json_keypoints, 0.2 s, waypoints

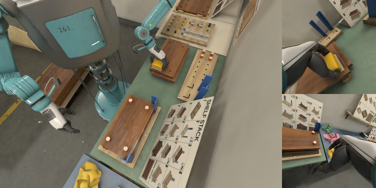R 433 -163 221, -1 25 -97, 100 -1 -1, 47, tips 16 4 125, 16 89 125, 6 44 74. L 229 352 86, 3 3 -100, -77 -63 -4, 62, tips 14 -4 124, 24 -81 125, 6 -81 126. Base. Camera 719 62 808, -43 13 -89, 41 91 -6
{"right": {"points": [433.9, -192.8, 337.5, 399.3, -162.5, 221.8, 466.1, -163.2, 220.9], "thumb": [15.7, 4.5, 124.6], "index": [15.5, 89.2, 125.1], "middle": [5.9, 43.5, 74.1]}, "left": {"points": [225.4, 349.3, 205.4, 197.5, 326.6, 83.9, 260.4, 378.4, 87.1], "thumb": [14.3, -4.2, 124.3], "index": [23.5, -80.6, 125.5], "middle": [6.2, -81.0, 126.0]}, "base": [0.0, 0.0, 0.000]}

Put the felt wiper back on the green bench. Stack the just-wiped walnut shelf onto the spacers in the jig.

{"right": {"points": [434.1, -192.8, 337.4, 399.6, -162.5, 221.6, 466.3, -163.2, 220.8], "thumb": [15.8, 4.3, 124.6], "index": [16.4, 89.0, 125.5], "middle": [5.9, 43.5, 73.8]}, "left": {"points": [237.6, 335.0, 204.4, 215.4, 316.5, 83.2, 267.0, 359.0, 85.8], "thumb": [16.9, -31.4, 122.2], "index": [22.6, -67.7, 123.9], "middle": [6.5, -69.0, 123.3]}, "base": [0.0, -0.1, 0.000]}
